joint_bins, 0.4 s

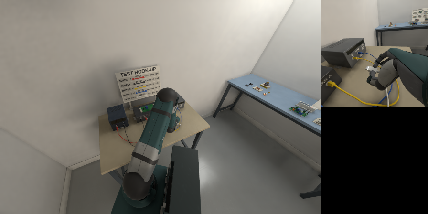R joints 101 52 117 -48 61, -15 -585 83, 42 -62 -67, -82 -57 1, 4, tips 20 33 107, 20 59 108, 6 45 63. Torso joints 742. Base. Head -78 43. Camera -43 91 850, 15 -72 -68, -98 -20 0

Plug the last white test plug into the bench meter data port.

128 128 128 128 128 0 128 128 128 128 128 128 128 128 128 128 128 128 92 128 128
